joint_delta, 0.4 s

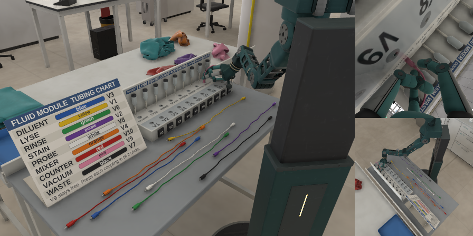R joints 1 36 64 25 -88 -72, 641 170 964, 30 87 -38, 5 38 92, 27, tips 0 30 107, 15 9 153, -15 9 152. Torso joints 724. Base. Camera -768 463 1625, 84 -8 -54, -10 -99 0

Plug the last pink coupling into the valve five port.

R537483572508436491499t500500500i500500500m500500500 B500500500
